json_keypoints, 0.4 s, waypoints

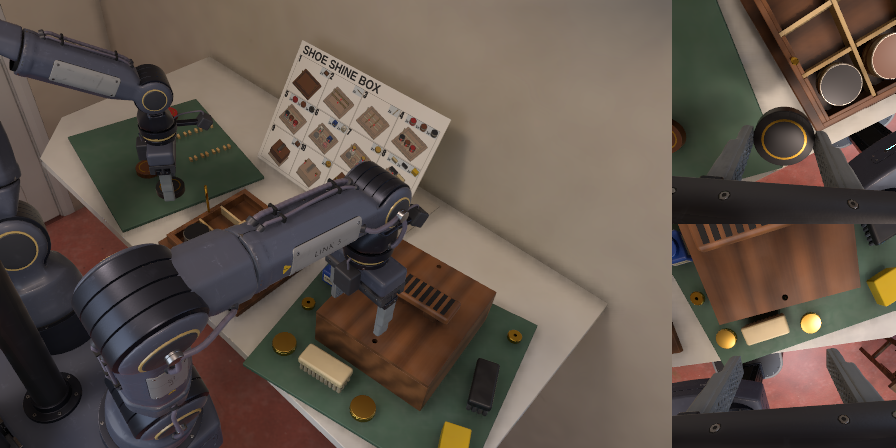R 333 -333 1124, 0 0 -100, -10 -100 0, 80. L 365 188 1021, 0 0 -100, -61 -79 0, 58. Base. Camera -108 -627 1825, 55 44 -71, 66 -75 5
{"right": {"points": [332.8, -333.3, 1243.9, 337.4, -283.3, 1124.0, 327.6, -382.8, 1123.8]}, "left": {"points": [364.6, 188.0, 1140.6, 341.5, 157.7, 1020.5, 388.8, 219.1, 1020.8]}, "base": [0.0, 0.0, 0.000]}

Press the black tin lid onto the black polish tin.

{"right": {"points": [332.7, -333.5, 1243.9, 337.4, -283.4, 1124.0, 327.5, -382.9, 1123.8]}, "left": {"points": [355.7, 111.7, 1130.7, 335.1, 85.2, 1010.6, 376.8, 138.6, 1010.7]}, "base": [0.0, -0.1, 0.000]}
